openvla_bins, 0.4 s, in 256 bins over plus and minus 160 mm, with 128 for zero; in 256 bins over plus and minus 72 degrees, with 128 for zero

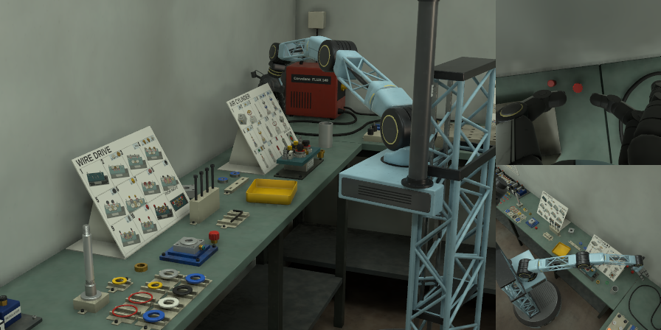R 59 -232 3204, -29 84 45, 54 -25 81, 38, tips 0 -32 158, 30 124 157, 0 30 160, -30 124 157. Base. Camera 809, -1 -96 -28

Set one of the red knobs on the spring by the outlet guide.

128 163 138 128 128 128 65 128 128 128 128 128 128 128 128 128 128 128 128 128 128 128
